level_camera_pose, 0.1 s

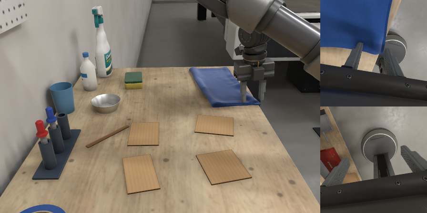R 695 262 809, 0 100 0, 100 0 -1, 110. L 287 421 833, 9 100 0, 99 -9 6, 45. Camera 445, -1 47 88, 100 2 0
R674566452500600500600500499110 L572605458509600500599491506045

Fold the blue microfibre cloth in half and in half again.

L571601458509600500600491504045
